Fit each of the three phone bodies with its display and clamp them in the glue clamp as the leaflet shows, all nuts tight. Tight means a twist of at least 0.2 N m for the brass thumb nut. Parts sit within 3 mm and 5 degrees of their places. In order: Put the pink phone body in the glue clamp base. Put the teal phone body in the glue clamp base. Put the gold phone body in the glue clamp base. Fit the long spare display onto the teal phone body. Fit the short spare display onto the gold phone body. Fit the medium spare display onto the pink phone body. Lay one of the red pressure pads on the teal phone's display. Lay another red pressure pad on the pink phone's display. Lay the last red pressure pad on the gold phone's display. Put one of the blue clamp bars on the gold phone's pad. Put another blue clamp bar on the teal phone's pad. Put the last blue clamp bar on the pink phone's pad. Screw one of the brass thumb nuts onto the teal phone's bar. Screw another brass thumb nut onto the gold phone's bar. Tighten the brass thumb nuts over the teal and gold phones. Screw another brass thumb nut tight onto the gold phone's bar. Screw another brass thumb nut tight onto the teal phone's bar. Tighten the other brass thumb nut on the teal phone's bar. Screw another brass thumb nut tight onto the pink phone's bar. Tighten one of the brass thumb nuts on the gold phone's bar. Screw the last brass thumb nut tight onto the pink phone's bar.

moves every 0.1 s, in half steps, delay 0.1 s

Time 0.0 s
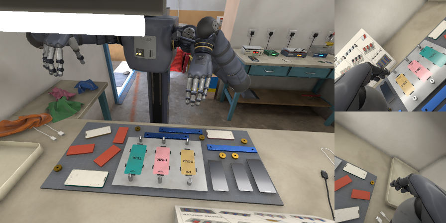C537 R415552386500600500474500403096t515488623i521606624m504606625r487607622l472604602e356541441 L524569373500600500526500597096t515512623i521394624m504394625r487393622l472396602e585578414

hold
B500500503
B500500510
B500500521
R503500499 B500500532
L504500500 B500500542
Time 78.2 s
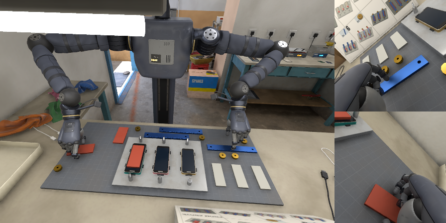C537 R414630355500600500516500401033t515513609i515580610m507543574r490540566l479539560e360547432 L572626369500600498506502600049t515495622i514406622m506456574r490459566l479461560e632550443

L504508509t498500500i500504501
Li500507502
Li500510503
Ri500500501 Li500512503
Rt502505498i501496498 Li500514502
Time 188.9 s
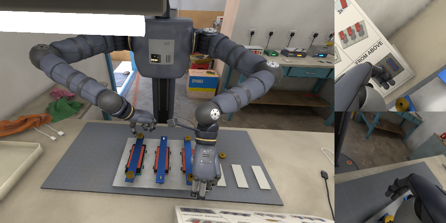C537 R478616372503600501585497553049t516510625i524574626m506574625r490540566l479539559e391547391 L525616312499600497507503600050t513491625i524426625m506426625r491459566l478461559e593555385

R524500503500486500500t499509500 L491500480498484499500t500488499
R523500493500486500500t496510499 L485500486500484500500t504489500
R517500485500484500500t493510499 L480500494500486500500t506491500
R512500477498484499500 L477500502500486500500t508495501
R503500473498484499500t488500500 L481502512500484500500t509500501
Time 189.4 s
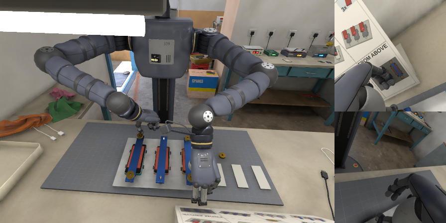C537 R482616372502600502577497564034t523525623i524574626m506574625r490540566l479539559e397548388 L523615308500600496494504600034t509475623i524426625m506426625r491459566l478461559e587556382

R492502476501484498500t489494500 L485504519500484500500t508504501
R481502481501484498500t492491501 L493504526500484500500t506507501
R475502487500484500500t496488501 L501504529501484498500t503510501
R473500495499486502500t500488501 L512504526501484498500t500512502
R475500503499486502500t504489501 L521504523501486498500t496513501
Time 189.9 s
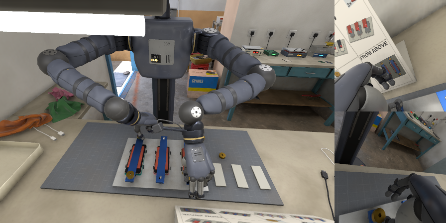C537 R480616367503600502567496575038t507521623i524574626m506574625r490540566l479539559e401550386 L521615313501600496479504598033t522474623i524426625m506426625r491459566l478461559e585557381

R482500505500490500500t507493501 L523504517500490500500t494511501
Rt506497501 L515502507500494500500t492507500
Rt505501501 Lt492502500
R500500500t502505500 Lt495499500
Lt496497500
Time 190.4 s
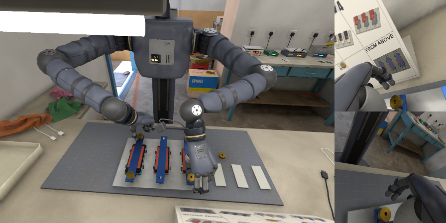C537 R477616368502600503562496578047t515512625i524574626m506574625r490540566l479539559e400550387 L524616315501600496473504596047t515488625i524426625m506426625r491459566l478461559e587558382

R496500507t500506499 L507500500t498496500
R492500516500498500500e492490505 L519500500t499495500e514490504
R497500524t501506500 L524498492t500494499
R503498525t502507500 L520496484500498500500t501493499
R513498525t502509500 L511498479t502494499
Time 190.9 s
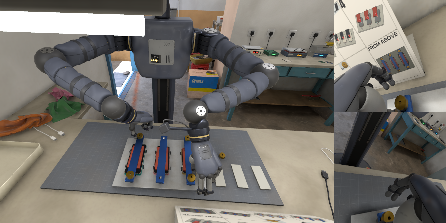C537 R475616371502600502562497579048t515512625i524574626m506574625r490540566l479539559e398548387 L527616314501600496473504596044t512485624i524426625m506426625r491459566l478461559e589556382

R521500518500498500500t500511499 L502500475t503493500
R528502508t498511499 L491502477t504495500
R529500499t495509499 L483502482500498500500t505496500
R525500487t492504499 L479502489t507497500
R517502477t492499500 L473502497t507500501
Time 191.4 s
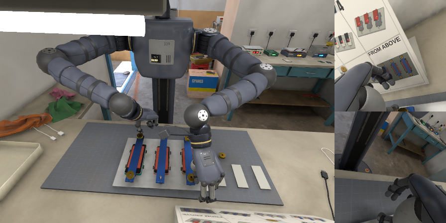C537 R480616374502600502561497579034t519525624i524574626m506574625r490540566l479539559e400549386 L527616309501600496471504596036t511477623i524426625m506426625r491459566l478461559e586556381

R507502474500498500500t493496500 L472502506t507503501
R497500475t496493501 L473502516500498500500t505506501
R488500478t498491501 L482502524t504508501
R481500485t500491501 L496502528t501510501
R475500494500498500500t502492501 L508502529t498510501
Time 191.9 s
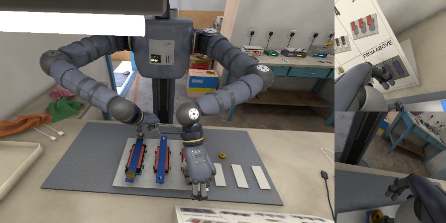C537 R481616368502600503560497580037t510522624i524574626m506574625r490540566l479539559e404550385 L521615311501600496471504595034t521475624i524426625m506426625r491459566l478461559e582557379

R473500502t504493501e483494508 L517502525500498500500t495510501
R475500513t506495501e479492510 L523504517t493508501
R484500521t505499500e478496512 L529504507501498498500t491505500
R494500525t504501500e486498508 L528502497t491500500
R501500524500498500500t503503500e490496505 L526502486t492496499
